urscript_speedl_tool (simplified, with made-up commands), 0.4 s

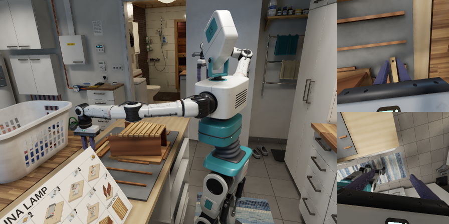R 261 325 1635, 0 100 0, 60 0 80, 128. L -455 597 1052, 0 100 0, -98 0 21, 29. Base. Camera 647, -1 33 94, 100 3 0

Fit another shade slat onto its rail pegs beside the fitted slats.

right: speedl(in_tool([0.000, 0.000, 0.000, 0.00, 0.00, 0.00]), a=5)
right: rq_move(0)
left: speedl(in_tool([0.000, 0.002, 0.047, 0.00, 0.00, 0.00]), a=5)
left: rq_move(196)
set_base([0.000, 0.000, 0.000])
